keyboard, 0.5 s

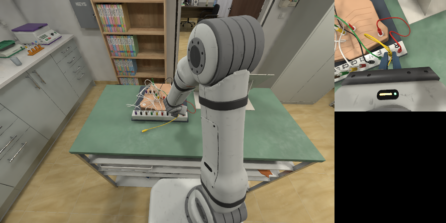R 67 593 535, 20 82 54, 94 -1 -34, 11. Base. Head 0 48. Camera 690, 0 74 67, 100 0 0

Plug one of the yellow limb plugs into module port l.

> f5 w2 x11
